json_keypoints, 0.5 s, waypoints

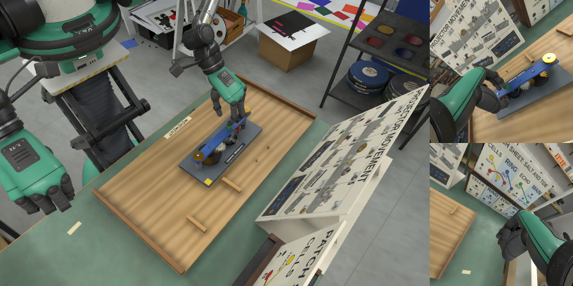R 531 -280 263, 0 0 -100, 100 0 0, 0, tips 21 44 80, 17 48 124, 6 44 75, -10 40 66, -22 38 59. L 500 151 109, -1 1 -100, -100 -10 1, 27, tips 15 -26 124, 24 -67 125, 6 -68 126, -10 -40 66, -21 -39 60. Base. Camera 875 -282 724, -43 44 -79, 71 70 1
{"right": {"points": [530.5, -280.3, 382.8, 520.5, -279.9, 262.8, 540.5, -279.9, 262.8], "thumb": [21.1, 43.8, 80.4], "index": [17.2, 47.5, 124.4], "middle": [6.2, 43.8, 74.8], "ring": [-10.1, 40.3, 66.2], "little": [-21.9, 38.3, 59.5]}, "left": {"points": [500.5, 149.6, 229.0, 476.6, 148.5, 109.1, 523.0, 152.9, 108.9], "thumb": [15.1, -25.7, 124.3], "index": [23.6, -66.5, 124.6], "middle": [6.1, -68.3, 125.7], "ring": [-9.8, -40.3, 66.1], "little": [-21.0, -38.5, 59.6]}, "base": [0.0, 0.0, 0.000]}

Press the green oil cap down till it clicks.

{"right": {"points": [531.4, -280.0, 382.6, 521.3, -279.6, 262.6, 541.3, -279.5, 262.6], "thumb": [21.4, 43.8, 80.5], "index": [17.1, 47.4, 124.7], "middle": [6.2, 43.8, 74.7], "ring": [-10.1, 40.0, 66.5], "little": [-21.7, 38.2, 60.0]}, "left": {"points": [501.1, 149.5, 233.0, 474.7, 148.7, 113.6, 522.3, 153.3, 112.6], "thumb": [15.2, -25.5, 124.3], "index": [23.5, -69.8, 125.8], "middle": [6.0, -68.5, 125.7], "little": [-20.7, -38.6, 59.7]}, "base": [0.0, 0.1, 0.000]}
